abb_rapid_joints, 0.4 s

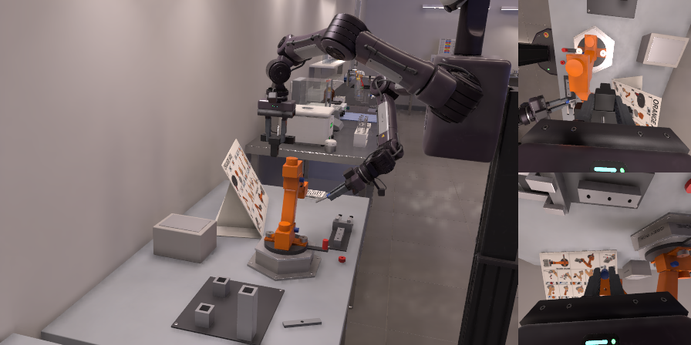R joints 80 39 -146 124 37 -66 82, 418 -108 970, 75 13 -65, -24 97 -8, 15. L joints 118 11 -119 71 -73 34 65, 578 66 1191, 1 -5 -100, 100 9 0, 35. Torso joints 881. Base. Camera 98 1473 1525, 34 -90 -29, -93 -36 4
T_ROB_R: MoveAbsJ [80.2,38.9,-146.2,124.0,37.2,-66.1,82.3], vmax, fine, tool0;
T_ROB_R: g_MoveTo 14.5;
T_ROB_L: MoveAbsJ [117.6,10.7,-119.4,71.5,-72.9,34.0,64.8], vmax, fine, tool0;
T_ROB_L: g_MoveTo 35.2;
Set_torso [880.9];
Set_base [0.0,0.0,0.0];

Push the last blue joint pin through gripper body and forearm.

T_ROB_R: MoveAbsJ [63.3,33.9,-143.0,116.6,82.0,-60.3,44.0], vmax, fine, tool0;
T_ROB_R: g_MoveTo 0.0;
T_ROB_L: MoveAbsJ [115.0,3.8,-116.4,69.8,-72.0,32.4,71.4], vmax, fine, tool0;
T_ROB_L: g_MoveTo 0.0;
Set_torso [879.5];
